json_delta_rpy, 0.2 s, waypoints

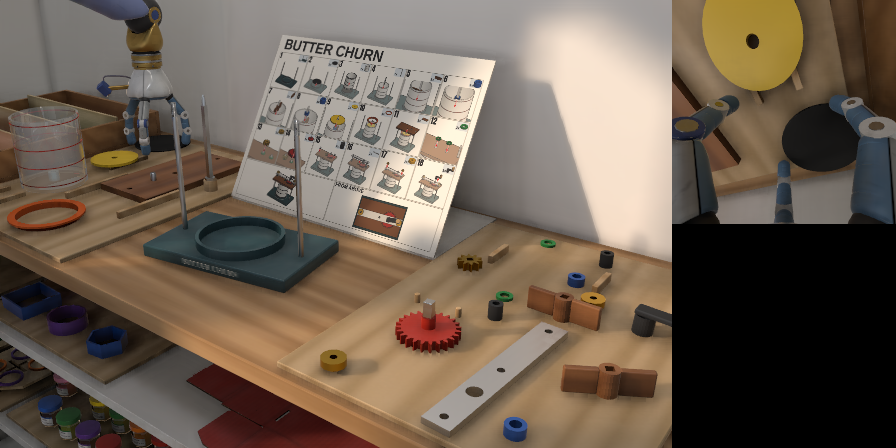R 670 -21 34, -6 -5 -100, 79 61 -7, 113, tips 0 -64 147, 56 32 148, -56 33 148. Base. Camera -227 -1258 475, 70 59 -39, 64 -77 -1

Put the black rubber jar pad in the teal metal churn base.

{"arm": {"position": {"x": -2.6, "y": -0.9, "z": -3.8}, "rotation": {"roll": 0.1, "pitch": -0.1, "yaw": -0.6}, "grip": 0.76, "thumb": {"thumb_x": 0.0, "thumb_y": -0.9, "thumb_z": 0.1}, "index": {"index_x": -1.3, "index_y": -0.8, "index_z": 0.3}, "middle": {"middle_x": 1.3, "middle_y": -0.6, "middle_z": 0.3}}, "base": {"forward": 0.0, "left": 0.2, "turn_left": 0.0}}
